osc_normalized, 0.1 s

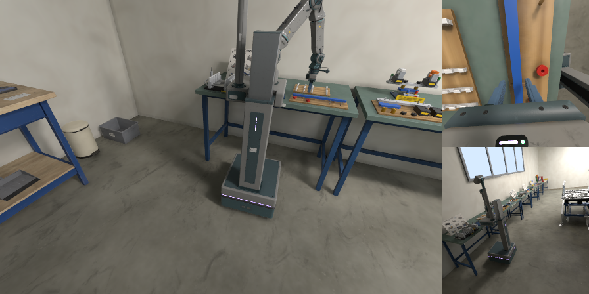R 325 -303 78, 0 0 -100, -100 8 0, 42. Base. Camera -1295 -133 569, 78 26 -57, 31 -95 0

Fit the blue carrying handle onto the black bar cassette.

[-0.009, -0.099, -0.008, 0.000, 0.000, 0.000, 0.23, 0.000, 0.000, 0.000]
